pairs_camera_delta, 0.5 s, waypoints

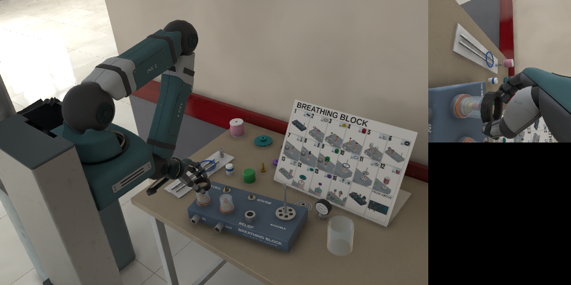R -41 131 1400, 66 60 45, -2 -59 81, 52, tips 14 12 124, 21 79 125, 4 78 125. Base. Camera 996, -12 -83 -54

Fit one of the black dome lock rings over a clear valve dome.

position x=-2 y=+7 z=-1 rotation rx=-0.1 ry=+0.2 rz=+0.0 grip=-15 thumb thumb_x=+0 thumb_y=+6 thumb_z=+0 index index_x=+0 index_y=-6 index_z=-1 middle middle_x=+0 middle_y=+0 middle_z=+0
